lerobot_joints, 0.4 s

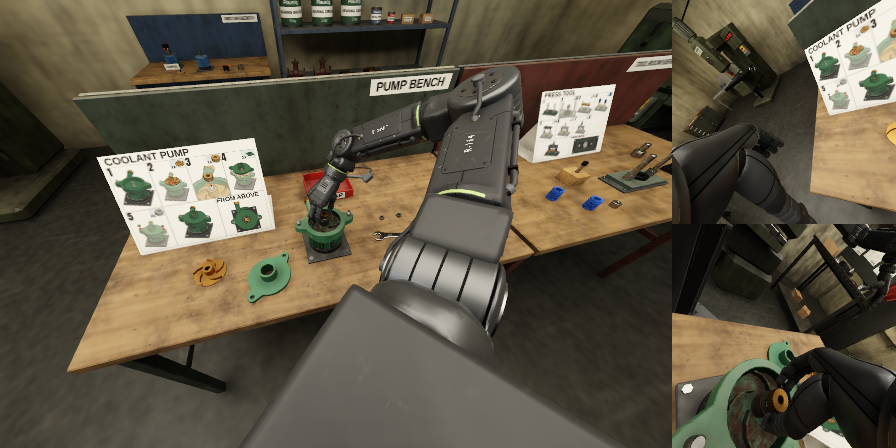R joints -11 106 -19 99 -32 54 72, 387 -424 134, 12 -1 -99, 10 99 0, 35, tips 14 14 104, 20 61 105, 5 61 105, -9 34 49, -18 34 44. L joints 103 37 -90 105 68 -81 69, 559 102 305, 0 0 -100, -100 0 0, 81, tips 13 10 103, 18 -89 104, 3 -90 105, -11 -90 102, -24 -88 86. Torso joints 749. Base. Head -56 48. Camera 98 -68 598, 38 -56 -74, -83 -56 0
{"right_j1.pos": -10.6, "right_j2.pos": 105.8, "right_j3.pos": -18.9, "right_j4.pos": 99.1, "right_j5.pos": -32.3, "right_j6.pos": 54.1, "right_j7.pos": 72.1, "right_grip.pos": 43, "right_thumb_x.pos": 13.6, "right_thumb_y.pos": 13.9, "right_thumb_z.pos": 104.4, "right_index_x.pos": 20.0, "right_index_y.pos": 61.1, "right_index_z.pos": 104.9, "right_middle_x.pos": 5.3, "right_middle_y.pos": 61.3, "right_middle_z.pos": 104.7, "right_ring_x.pos": -8.6, "right_ring_y.pos": 34.4, "right_ring_z.pos": 48.9, "right_little_x.pos": -18.4, "right_little_y.pos": 34.2, "right_little_z.pos": 44.2, "left_j1.pos": 103.4, "left_j2.pos": 37.4, "left_j3.pos": -89.8, "left_j4.pos": 104.7, "left_j5.pos": 68.1, "left_j6.pos": -81.3, "left_j7.pos": 69.0, "left_grip.pos": 100, "left_thumb_x.pos": 12.6, "left_thumb_y.pos": 10.3, "left_thumb_z.pos": 103.3, "left_index_x.pos": 17.7, "left_index_y.pos": -89.1, "left_index_z.pos": 104.2, "left_middle_x.pos": 3.3, "left_middle_y.pos": -89.6, "left_middle_z.pos": 105.2, "left_ring_x.pos": -10.6, "left_ring_y.pos": -90.1, "left_ring_z.pos": 102.1, "left_little_x.pos": -23.7, "left_little_y.pos": -87.9, "left_little_z.pos": 85.7, "t1.pos": 749.2, "forward.pos": 0.0, "left.pos": 0.0, "turn_left.pos": 0.0, "pan.pos": -55.6, "tilt.pos": 47.6}

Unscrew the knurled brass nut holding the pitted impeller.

{"right_j1.pos": -4.3, "right_j2.pos": 120.2, "right_j3.pos": -37.8, "right_j4.pos": 116.6, "right_j5.pos": -12.7, "right_j6.pos": 11.2, "right_j7.pos": 104.1, "right_grip.pos": 47, "right_thumb_x.pos": 12.6, "right_thumb_y.pos": 13.3, "right_thumb_z.pos": 104.0, "right_index_x.pos": 20.0, "right_index_y.pos": 63.7, "right_index_z.pos": 104.9, "right_middle_x.pos": 5.3, "right_middle_y.pos": 65.0, "right_middle_z.pos": 104.4, "right_ring_x.pos": -8.5, "right_ring_y.pos": 33.5, "right_ring_z.pos": 54.5, "right_little_x.pos": -17.3, "right_little_y.pos": 32.4, "right_little_z.pos": 49.3, "left_j1.pos": 103.4, "left_j2.pos": 37.4, "left_j3.pos": -89.9, "left_j4.pos": 104.6, "left_j5.pos": 68.1, "left_j6.pos": -81.3, "left_j7.pos": 69.0, "left_grip.pos": 100, "left_thumb_x.pos": 12.6, "left_thumb_y.pos": 10.3, "left_thumb_z.pos": 103.3, "left_index_x.pos": 17.7, "left_index_y.pos": -89.1, "left_index_z.pos": 104.2, "left_middle_x.pos": 3.3, "left_middle_y.pos": -89.6, "left_middle_z.pos": 105.2, "left_ring_x.pos": -10.6, "left_ring_y.pos": -90.1, "left_ring_z.pos": 102.1, "left_little_x.pos": -23.7, "left_little_y.pos": -87.9, "left_little_z.pos": 85.7, "t1.pos": 749.3, "forward.pos": 0.0, "left.pos": 0.0, "turn_left.pos": 0.0, "pan.pos": -55.5, "tilt.pos": 47.5}
